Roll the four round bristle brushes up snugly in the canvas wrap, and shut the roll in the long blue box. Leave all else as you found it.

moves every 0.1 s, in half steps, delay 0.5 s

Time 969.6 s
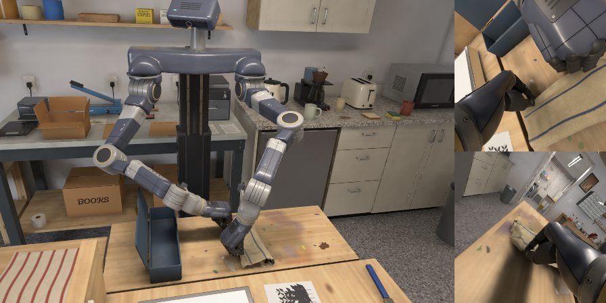C526 R507686484533594509591466525000t514539625i517551626m506545562r490543556l478542551e402636509 L518686452533594509591466524000t510460625i518450625m507455563r490457556l478458551e560601513

Rt501493499i499510500m500497509r500498508l501498505 Lt505508499i497487501m500502508r500502508l501503506
R499498503499500503500t501492500i499511500m500499509r500499505l500499504 L499498503499500503500t506509499i498483502m500500506r500502507l501502507
Rt500492500i498510500 Lt505509499i498483500m500500506l500501505
Rt500496500i499504500m500500502r500500502l500500502 Lt501504500i500495499m500500502r500501503l500500502
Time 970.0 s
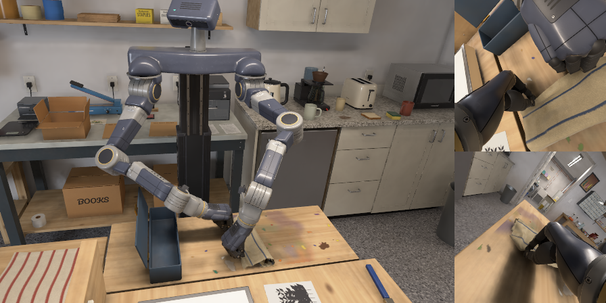C526 R508689484532594509591467525000t514539625i517551626m506545562r490543556l478542551e404637509 L519689452532594509591467524000t510460625i518450625m507455563r490457556l478458551e560601513

Rt500499500m500500501 Li500501499m500500502l500500501
R499496503r500500502 L499494503
R497482504r500500502l500500502 L501476506499500503500
R497466511499500503500 L506458511497500508500t500502500i500499500
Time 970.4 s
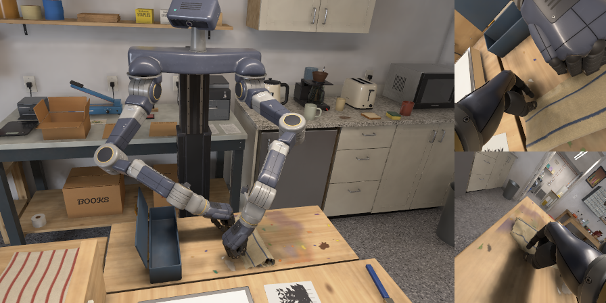C526 R508689484527596507593472525003t515533624i516560625m506543573r490541562l478539556e404635507 L518689452527596507593472525004t515467624i515439626m507457571r490459564l479461558e562603515

R498462539497500511500t500505499i500496499m500500499l501500501e483468480 L523452522494500519500
R498466569494500519500t500501500i500499500m500501500e482454471 L541452535493500529500t500503500i500497500
R500468586494500523500t500503499i500497499 L551456550491500534500
R502470589494500523500t500498501i500502501m500500501 L551464563492500531500e582522590
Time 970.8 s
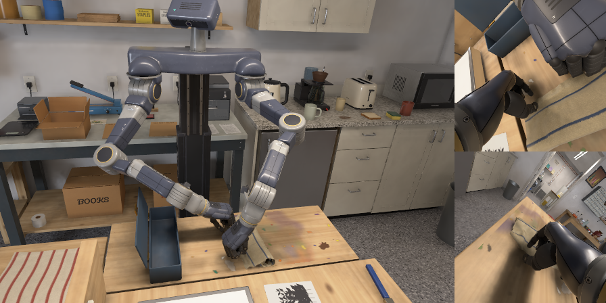C526 R508688484527596507593472525007t515531624i515563625m507543574r490541564l478539558e403635507 L518688452526596508593473525008t516469625i515437625m507457574r490460566l479461559e562603515

R500472590494500523500t500503499i500497499m500500499 L548482579494500523500e569522592
R498476582493500522500t501507498i501494498m500500497r500500497l500500498 L539500583497500515500e556518588
R498484551496502514500t500499500i500500501m499500500r500499500l500500501 L523504556
R499494519l500500501
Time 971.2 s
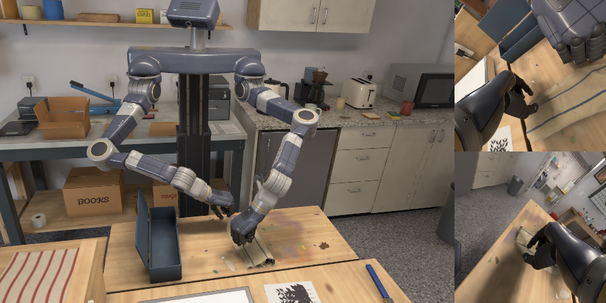C526 R506681494517598505595482526004t515533624i516561625m507544574r490541566l479539559e400629503 L523678457511599503596489526011t515472625i515435625m507456574r490460566l479461559e575601523

Ri499504502m500500502r500500502 L496500502
hold
hold
hold
